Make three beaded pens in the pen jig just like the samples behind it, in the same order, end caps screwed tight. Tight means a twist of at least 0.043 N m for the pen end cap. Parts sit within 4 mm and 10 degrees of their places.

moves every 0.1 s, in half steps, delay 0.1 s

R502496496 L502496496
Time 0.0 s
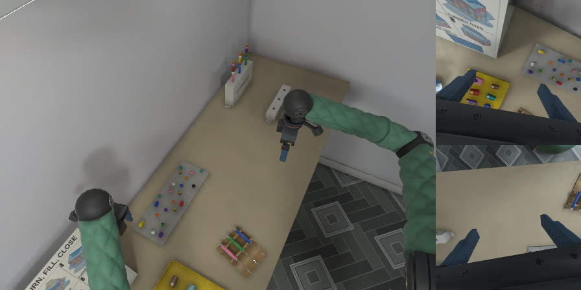C553 R557716412500600500469500405110e672714410 L423723329500600500531500595110e466717220

R502492496 L502492496
R501484498e498480504 L502484496e504482514
R501474498e498466504 L501472498e504470514
R502462496e498456504 L502460496e504460514
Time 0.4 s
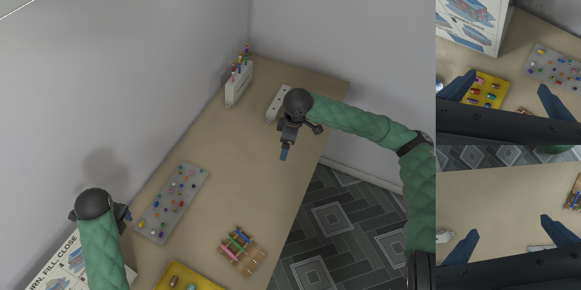C553 R557714412500600500469500405110e671714410 L423721329500600500531500595110e466716220

R503452495e495450504 L504454497e504454514
R502442496e494442506 L502444496e503446515
R502446496e495444504 L502448496e503448515
R501450498e497444505 L501450498e503448515
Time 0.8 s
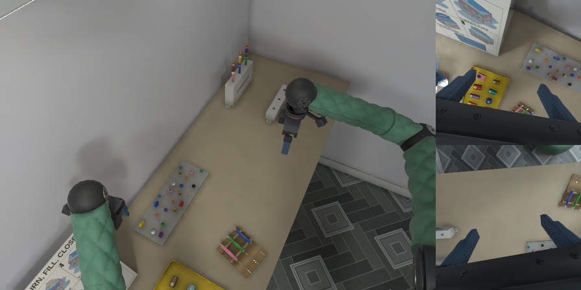C553 R557704412500600500469500405110e671705411 L423711329500600500531500595110e465707221

R501456498e498448504 L503456499e504452514
R502456496e498448504 L502456496e504454514
R502452496e497448505 L502454496e504452514
R502456496e495450504 L502456496e504454514
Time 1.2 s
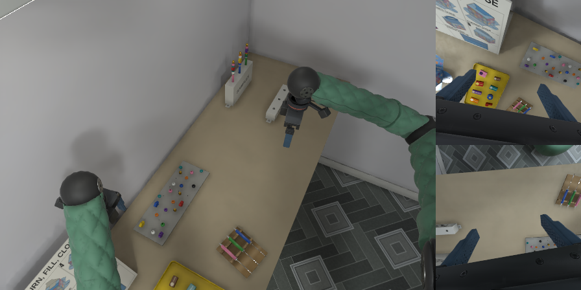C553 R557694412500600500469500405110e671695411 L423701329500600500531500595110e465697221

R502458496e498452504 L502458496e504456514
R502456496e498448504 L502456496e504454514
R502456496e498448504 L502456496e504452514
R502458496e496450503 L502458496e504454514
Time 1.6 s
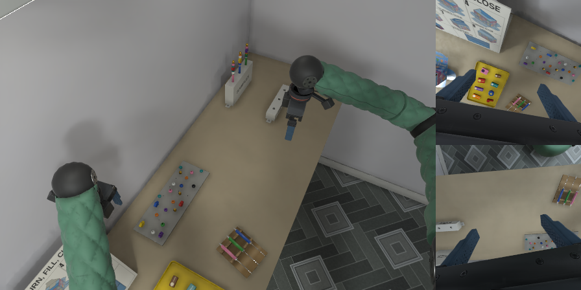C553 R557685412500600500469500405110e671686411 L423692329500600500531500595110e465688221

R502452496e495446504 L502452496e503450515
R502454496e497446505 L504454497e503452515
R502460496e497452505 L504460497e503458515
R502464496e495456504 L501466498e505460516
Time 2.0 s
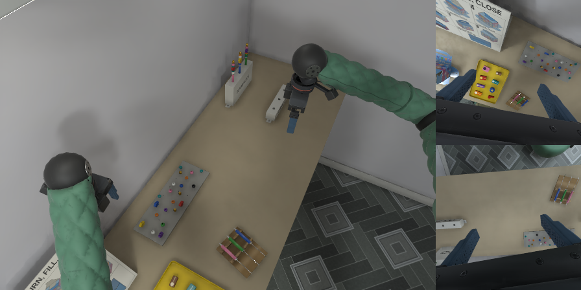C553 R557676412500600500469500405110e671677411 L423683329500600500531500595110e465679220

R502468496e497458501 L501468498e506460514
R502478496e500462500 L502478496e505468512
R502486496 L502486496
hold
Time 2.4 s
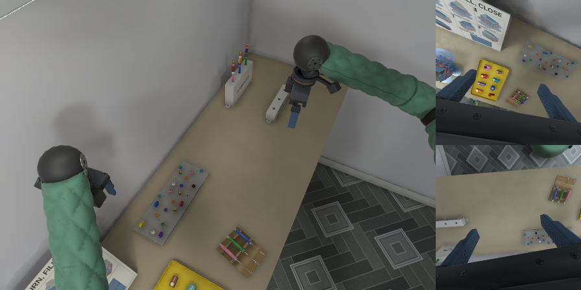C553 R557671412500600500469500405110e672670410 L423678329500600500531500595110e465672220

hold
hold
hold
hold
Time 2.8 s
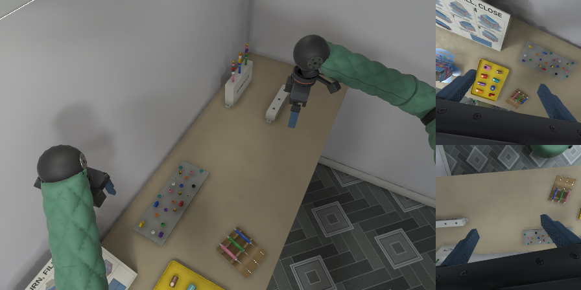C553 R557671412500600500469500405110e672670410 L423678330500600500531500595110e465672220

L503496495 B499496500
B498490500
B498483500
B497475500
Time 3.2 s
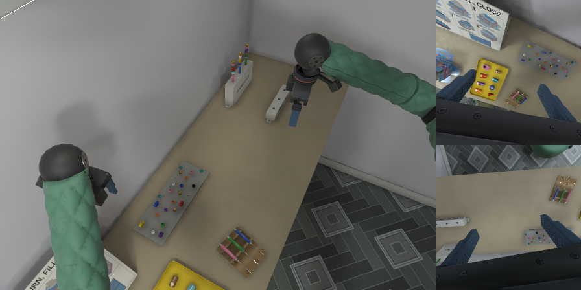C553 R559670414500600501469501405110e673670412 L424678331500600500531500595110e467672222

B495469500
B495465500
B495463500
B494461500
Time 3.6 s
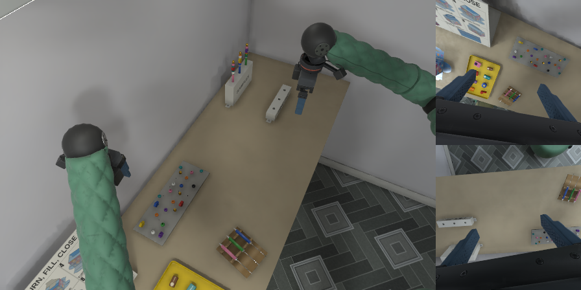C553 R565671428500600500469500405110e679671423 L431678346500600499531501595110e472672234

B494462499
B495465499
B496470500
B496475500
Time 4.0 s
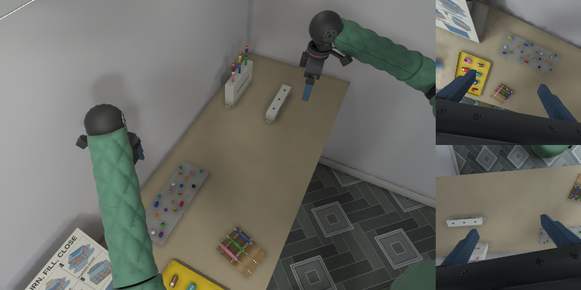C553 R573671442500600500469500405110e686670439 L438678360500600500531500595110e479672248

B497481499
B499489500
hold
hold
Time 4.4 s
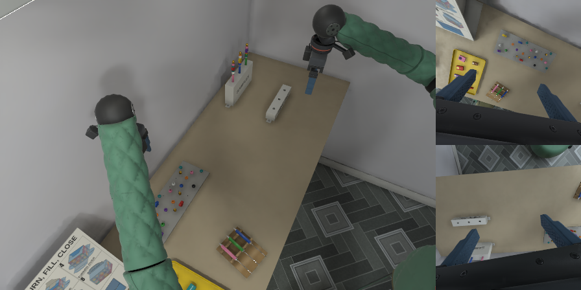C553 R576671448500600500469500405110e689669446 L441678366500600499531501595110e483672255

hold
hold
hold
hold
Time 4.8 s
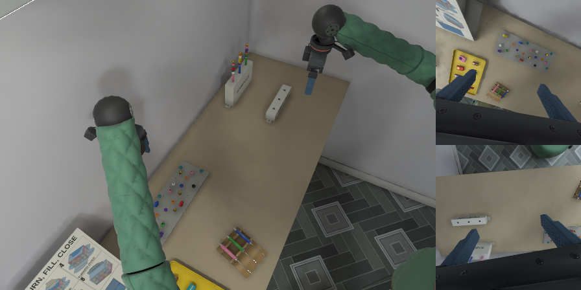C553 R575671447500600500469500405110e690670446 L440678365500600500531500595110e483672256

hold
hold
hold
R502496496
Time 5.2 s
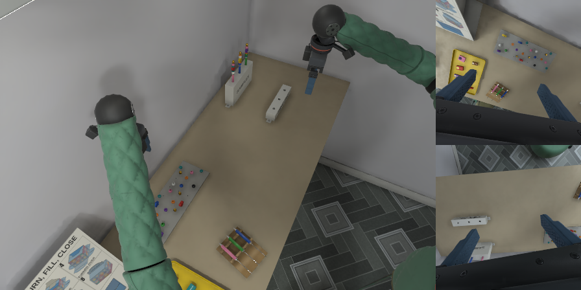C553 R575671448500600500469500405110e690670446 L441678366500600500531500595110e483672256

R502500496
R502504496500502500500
R500510496500504500500
R497516494500506500500e492502502
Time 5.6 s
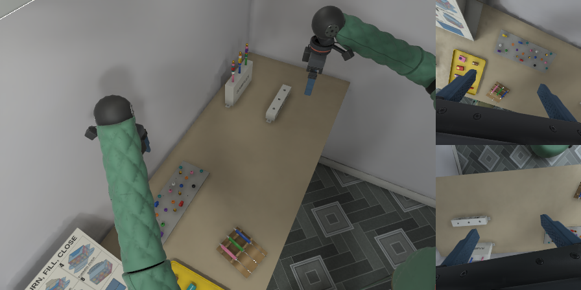C553 R575672448500600500468500405110e690670446 L440678365500600500531500595110e483672256

R493522492498506499500e487508502
R491526491498508499500e486512501
R490532490498510499500e488512501
R487538486498510499500e488514501
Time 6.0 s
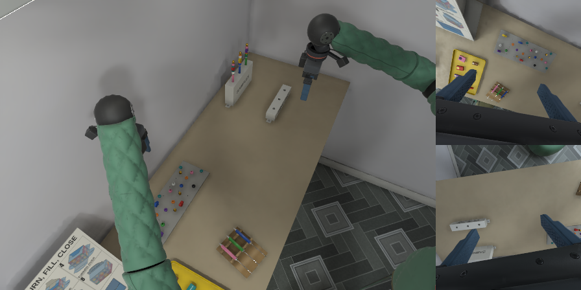C553 R573678447501600499463500407110e688674445 L440678365500600500531500595110e483672256

R484542483498510499500e484520500 L504496497
R482548479500512500500e480524499
R479552475499512497500e476526498
R476556473499512497500e471528498
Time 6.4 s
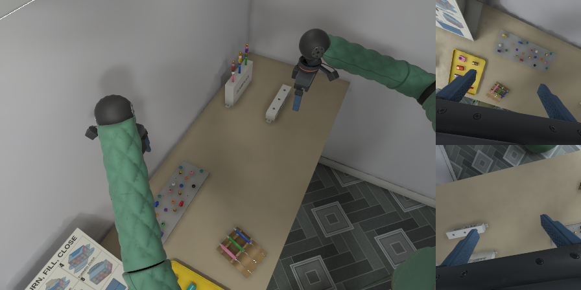C553 R569689443502600498455499411110e686680444 L441678366500600500531500595110e483672256

R471560469498514499500e470532497
R468560462498514499500e466536496
R466560457500514500500e463538494
R461562450500512500500e458540494
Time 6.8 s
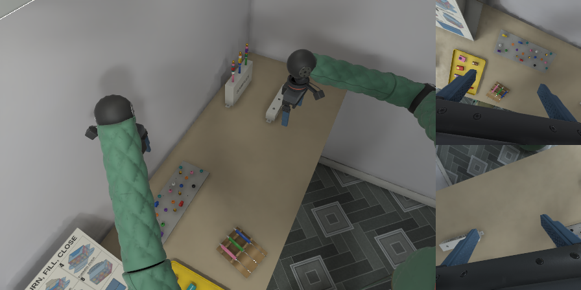C553 R562703437504600496446499416110e680688443 L440678366500600500531500595110e483672256

R457564445500512500500e449544493
R454560442500512500500e446544491
R453560434500512500500e442546490
R450558428502510501500e437546487
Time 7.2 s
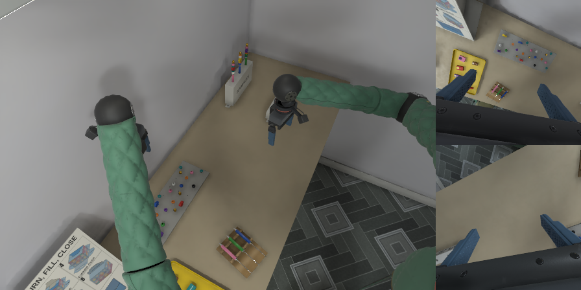C553 R552717425505600496438500421110e672697441 L440678365500600500531500595110e483672256

R447554424504510502500e434544488
R447550420504508502500e432540487
R447548413504508502500e426540486
R446544410503506504500e424536485
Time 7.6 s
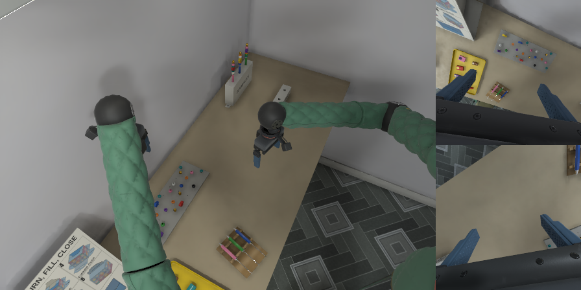C553 R540730408504600499433502426110e659705438 L440678365500600500531500595110e483672256

R448540411504506505500e424532485
R450536407504506505500e423528484
R454530408504504505500e423522484
R456528409506502506500e423518484
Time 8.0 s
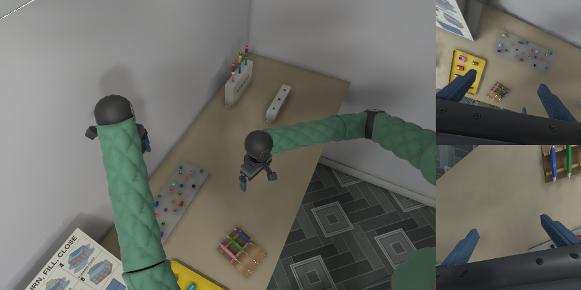C553 R528739389502600502429503429110e643712435 L440678365500600500531500595110e483672256

R459524410507502508500e424514485
R462520410507502508500e424510485
R466518411507502508500e424508485
R469516418507502508500e429502485
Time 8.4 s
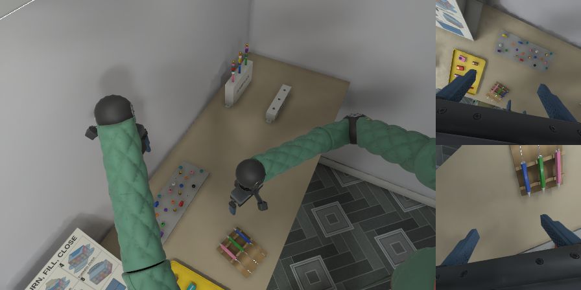C553 R519745369497600508428503431110e627715432 L440678365500600500531500595110e483672256

R474514421505500507500e431500486
R479510425505500507500e434496488
R482510432507500508500e437494487
R484508437507500508500e443490488
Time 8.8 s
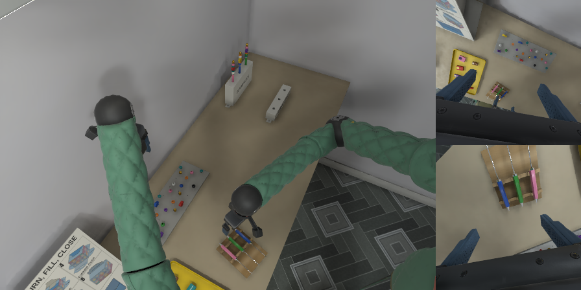C553 R514749353492599513427503431110e612715429 L440678365500600500531500595110e483672257

R486506441505498507500e447490490
R491504450505498507500e453490491
R493506453505498507500e457490491
R494504460503500506500e462488491
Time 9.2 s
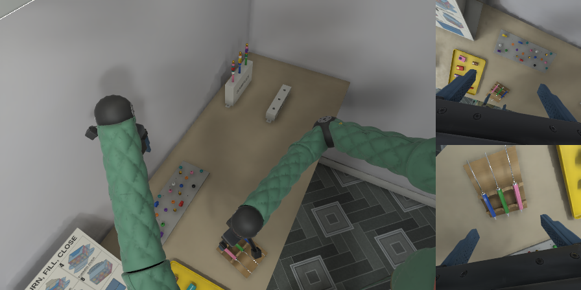C553 R511751341486597518428502431110e600713427 L440678365500600500531500595110e483672257

R494502465503500506500e465490493
R495502470503498506500e470492493
R499502477503498504500e477492497
R500500482503500504500e481492497
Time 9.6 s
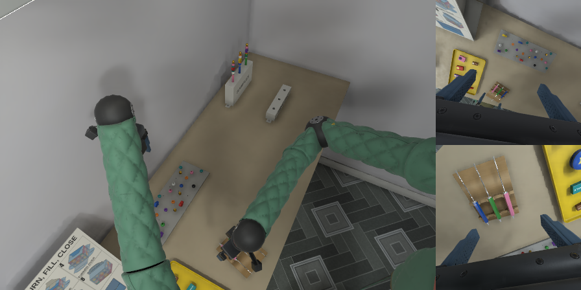C553 R509752334481596520428501430110e593710425 L440678365500600500531500595110e483672257

R500498487e486494497
R500498491
R501498494
hold
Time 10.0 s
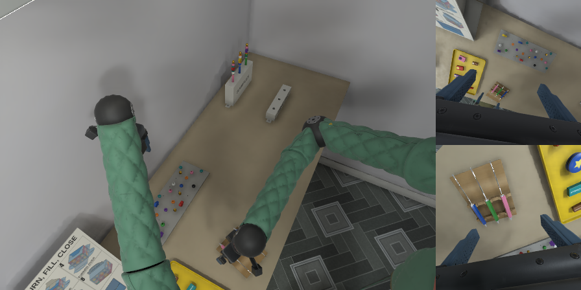C553 R509753332480596521428500430110e590709424 L441678365500600500531500595110e483672257

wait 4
R503496495
hold
R502496496
hold
hold
R504512497500500500477
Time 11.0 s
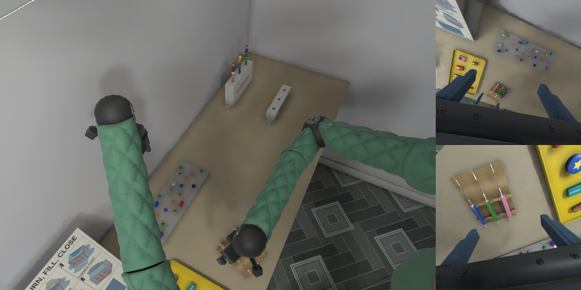C553 R509752332480596521428500430110e590710424 L441678365500600500531500595110e483672257

R505532496500500500460
R505552496502498501460
R504562497502498501460e513516493
R501552498500500500460e509510496
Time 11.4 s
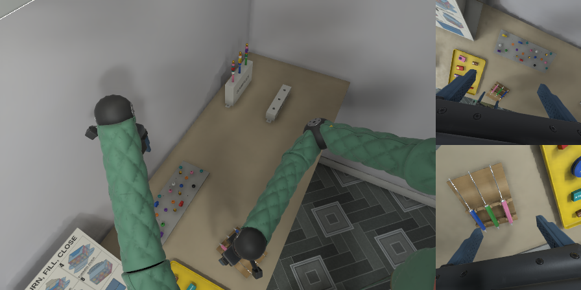C553 R510759332480596521429501430085e592712423 L441678365500600500531500595110e483672257

R499536502500500500462e506508497
R500518500e503504499
hold
R499496497
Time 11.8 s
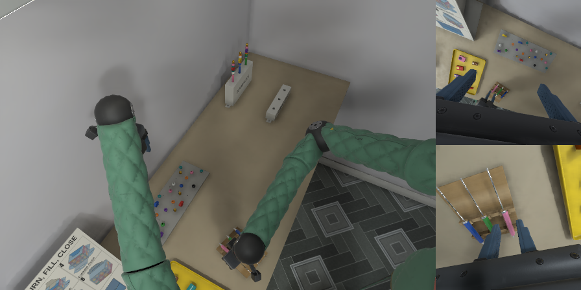C553 R510769332480596521429501430028e594714423 L441678366500600500531500595110e483672257

hold
R501498498
R499506502500496500500
R497514505500494500500
R496522507499492502500
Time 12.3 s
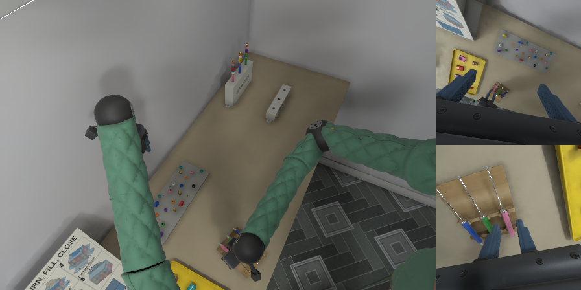C553 R509770333480596521430501429028e594714423 L441678365500600500531500595110e483672257

R496528507499492502500
R497526505
R496520503
R498512499
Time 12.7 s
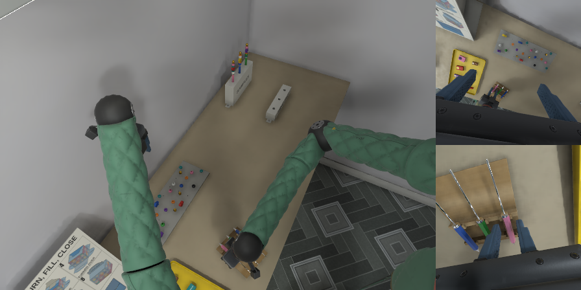C553 R508776335478596520433500426028e596714423 L441678366500600500531500595110e483672257

R501502498
hold
R501496498500500500480
hold
hold
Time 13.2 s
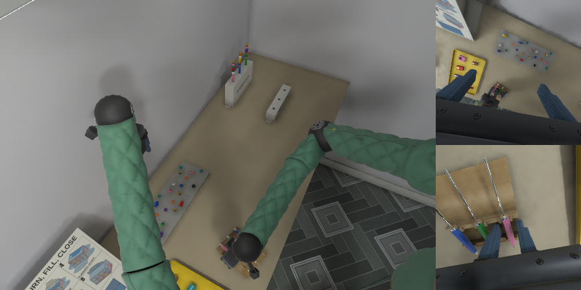C553 R508777335478596519433500426028e596715423 L441678365500600500531500595110e483672257

hold
R501494498
R502476496
R502458496502500501497e486484506
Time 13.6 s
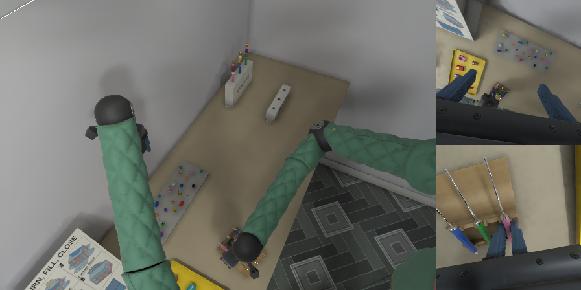C553 R507777335478596519433500426011e596715423 L441678366500600500531500595110e483672257

R501452498
R501458498
R503474499
R501490498
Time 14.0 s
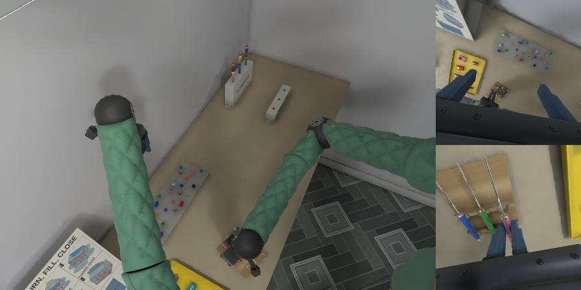C553 R508768335478595520433500426011e595712425 L441678365500600500531500595110e483672257

hold
hold
R505490507500494496500
R511480522500488491500
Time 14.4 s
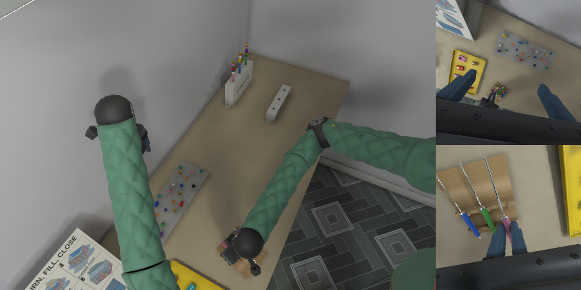C553 R508767335478596520434500425011e594711425 L440678366500600500531500595110e483672257

R516470538499482488500
R523462551500474484500
R528458562500470482500e523436551
R529458565501470480500
